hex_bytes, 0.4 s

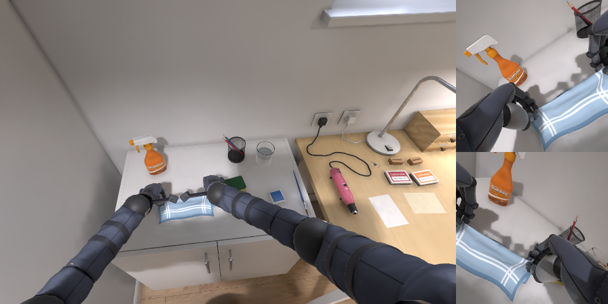R -76 806 441, -9 100 1, -17 -2 98, 0, tips 17 45 122, 22 57 125, 4 53 124, -12 51 122, -27 53 109. L -252 806 411, 8 100 4, 17 3 -98, 0, tips 17 -45 122, 22 -58 126, 4 -55 124, -12 -51 122, -27 -53 109. Camera 1629, 0 77 63, 100 0 0

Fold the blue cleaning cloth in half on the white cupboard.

7FA7EC826800800800FF48008008008008008008008008008008008008008008007FF815826800800800FFF800800800800800800800800800800800800800800800
